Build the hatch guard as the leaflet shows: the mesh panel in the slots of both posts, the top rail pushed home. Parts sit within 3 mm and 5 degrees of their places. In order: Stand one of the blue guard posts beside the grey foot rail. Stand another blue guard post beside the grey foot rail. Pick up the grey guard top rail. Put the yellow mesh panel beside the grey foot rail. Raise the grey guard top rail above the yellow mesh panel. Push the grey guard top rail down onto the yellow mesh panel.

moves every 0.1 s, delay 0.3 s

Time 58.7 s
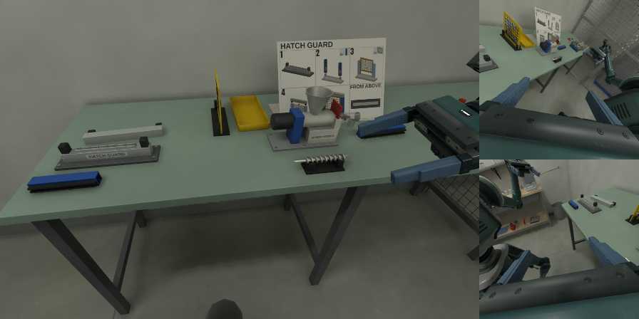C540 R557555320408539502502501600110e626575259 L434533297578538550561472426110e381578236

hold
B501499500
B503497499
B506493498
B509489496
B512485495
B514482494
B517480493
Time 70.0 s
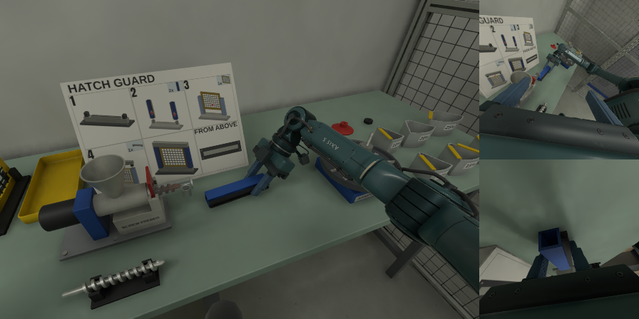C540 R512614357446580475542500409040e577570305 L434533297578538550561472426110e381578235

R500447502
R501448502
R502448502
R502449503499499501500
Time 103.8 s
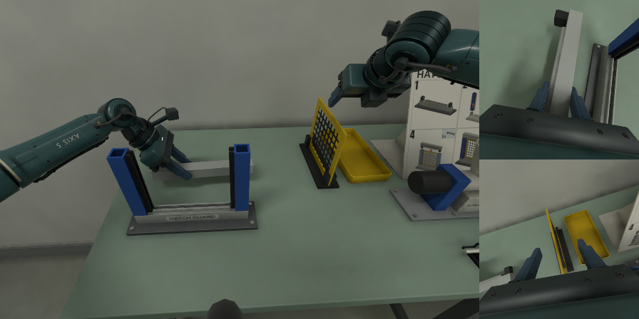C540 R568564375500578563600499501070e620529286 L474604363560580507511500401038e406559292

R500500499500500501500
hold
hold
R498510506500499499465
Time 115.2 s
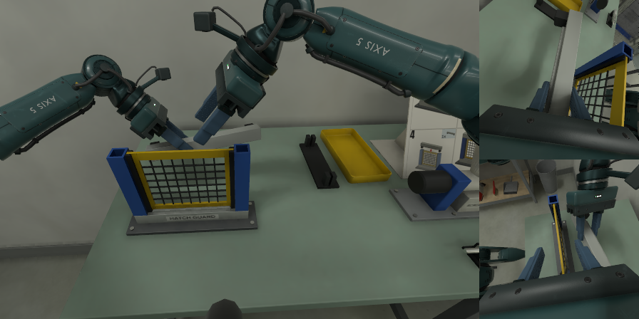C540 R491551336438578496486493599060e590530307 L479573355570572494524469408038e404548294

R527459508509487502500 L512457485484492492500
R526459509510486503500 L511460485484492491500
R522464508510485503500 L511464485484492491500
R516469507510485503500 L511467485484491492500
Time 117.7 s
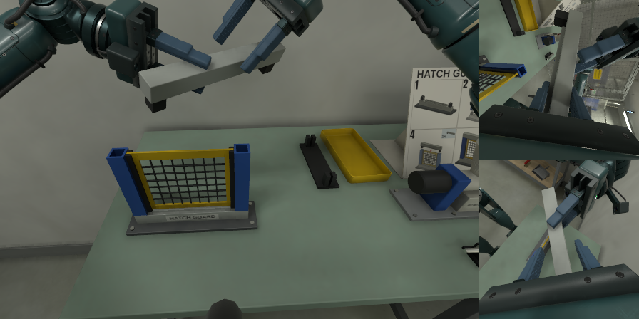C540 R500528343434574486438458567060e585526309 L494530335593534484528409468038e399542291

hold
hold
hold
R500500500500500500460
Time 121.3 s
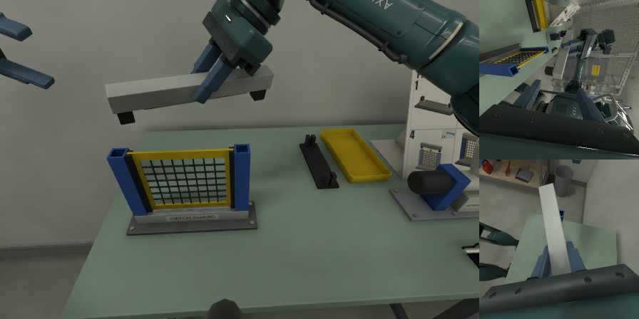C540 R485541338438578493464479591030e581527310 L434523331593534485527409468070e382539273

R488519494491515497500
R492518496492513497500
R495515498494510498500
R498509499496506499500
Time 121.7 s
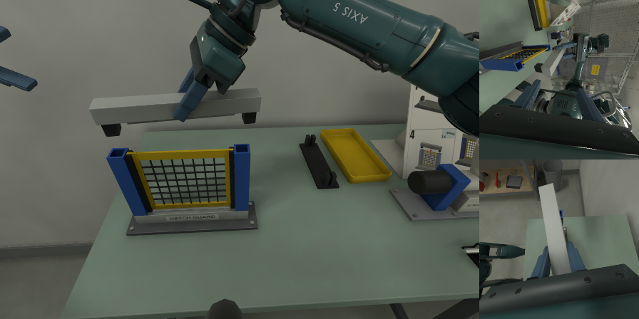C540 R479548335441581496485494599030e578527311 L431524331593534484527409468070e382539272

R500504499
hold
hold
hold
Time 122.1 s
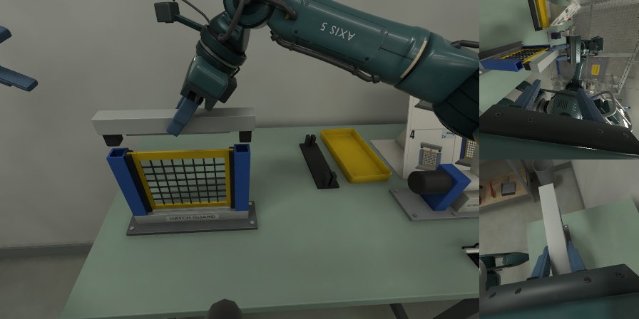C540 R477553334442582497494500600030e577528311 L432524331593534484528409468070e382539272

R498504499500501499500
R495509498
R495510498
R498508500
R500507503
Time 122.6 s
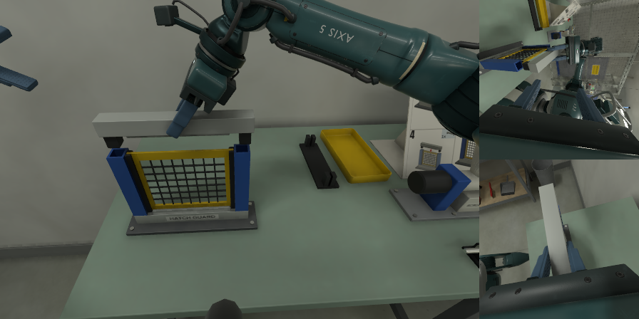C540 R476555334443582497495500600030e577528311 L432524331593534484528409468070e382539272

R500507505
R500507503
R501507500
R501504499
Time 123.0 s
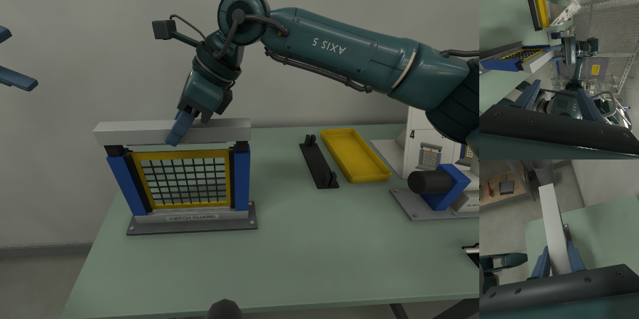C540 R476559335443582497495500600030e576530311 L432524331593534484528409468070e382539272

R500501499
hold
hold
hold
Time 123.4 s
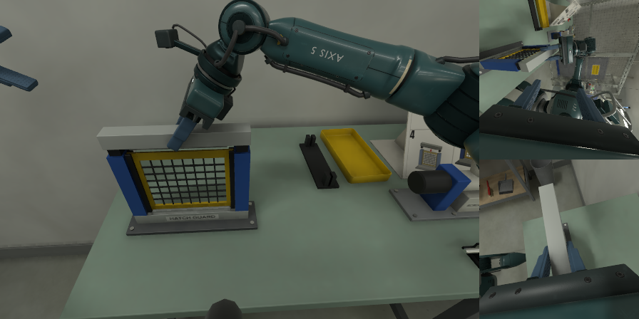C540 R476561334443582497495500600030e577531311 L432524331593534484528409468070e382539272

hold
R500498500
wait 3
R500505500
R500510499
R501512499
R501509500
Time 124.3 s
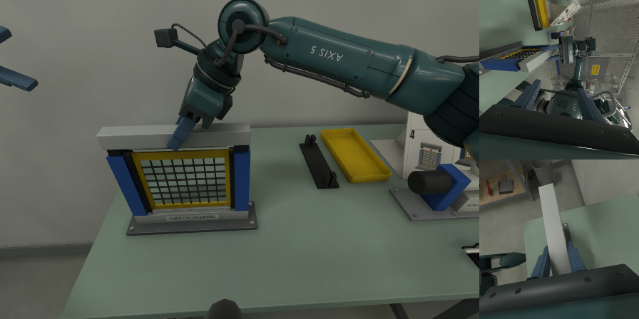C540 R476561334443582497495500600030e576531311 L432524331593534484528409468070e382539272

R500508500
R500506500
R500505500500501499500
hold
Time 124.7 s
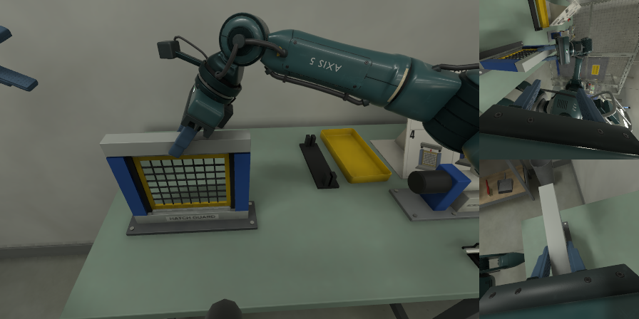C540 R476565334443582497495500600030e577533311 L432524331593534484528409468070e382539272

hold
R500505500500501499530
hold
hold
hold
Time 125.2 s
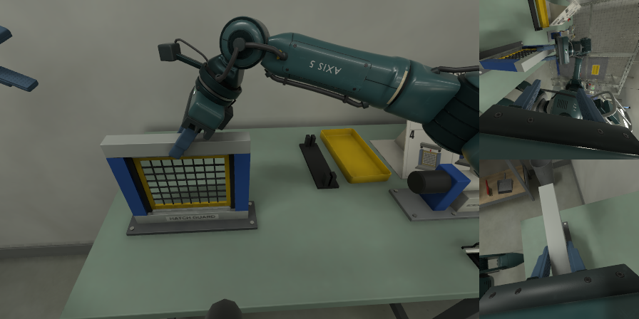C540 R476565334443582497495500600030e577533312 L432524331593534484528409468070e382539272

hold
hold
R501499500
R507489500
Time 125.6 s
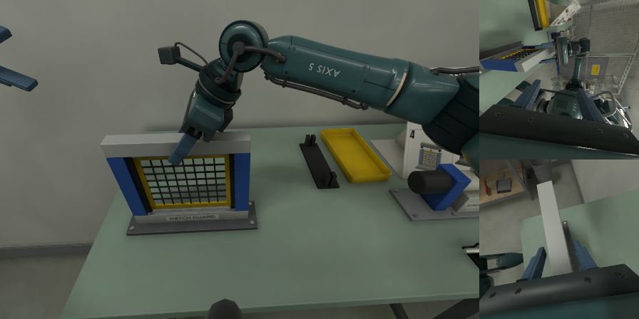C540 R476566334443582498496500600060e577534312 L432523331593534484528409468070e382539272

R515476501
R521466501
R523462500
R522460494
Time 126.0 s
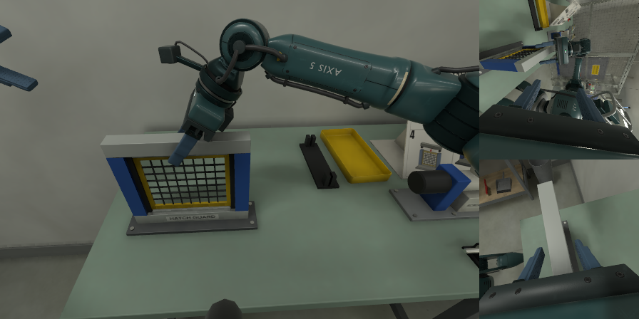C540 R478563334443582498496500600060e579532311 L432524331593534484528409468070e382539272

R520459488500499500500
R516467485
R511476487e509486494
R506488492
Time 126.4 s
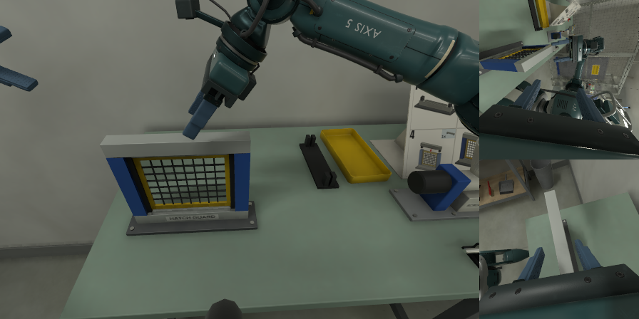C540 R487547333443582498496500600060e586525308 L432524331593534484527409468070e382539272

hold
R500500500
hold
hold
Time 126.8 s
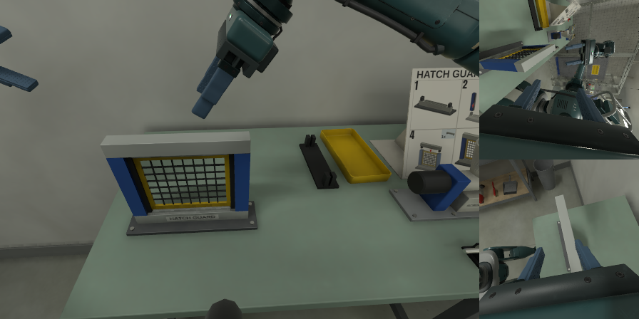C540 R491539329443582498495499600060e588521306 L432524331593534484527409468070e382539272

hold
hold
R500501501
hold
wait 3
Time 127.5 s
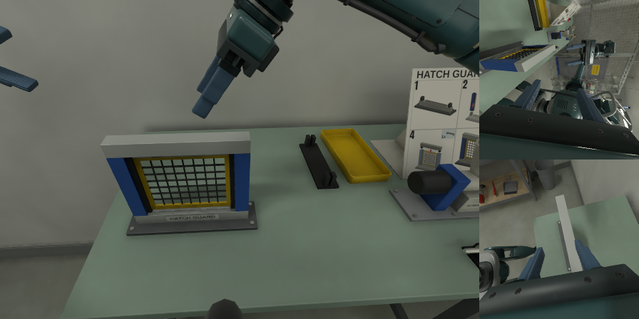C540 R491539329443582498495500600060e588521307 L432524331593534484528409468070e382539272

hold
hold
hold
hold
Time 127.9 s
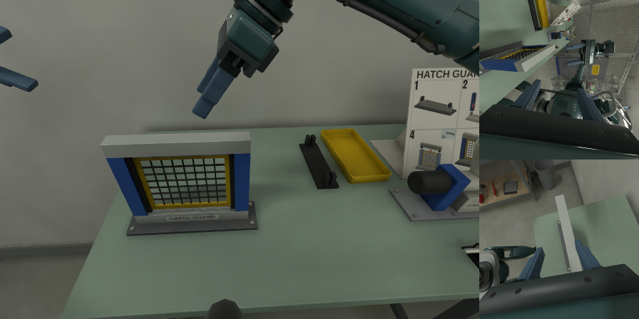C540 R491539329443582498495500600060e588521307 L432524331593534484528409468070e382539272

hold
hold
hold
hold
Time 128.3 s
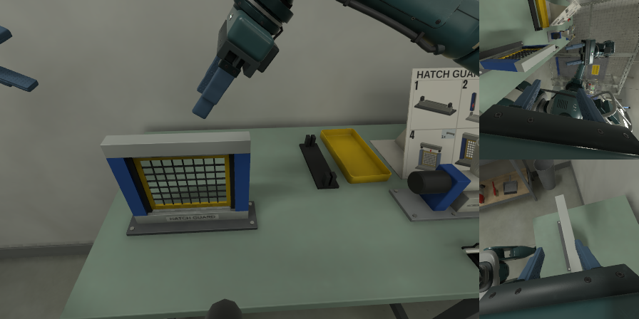C540 R491539329443582498495500600060e588521306 L432524331593534484528409468070e382539272

done
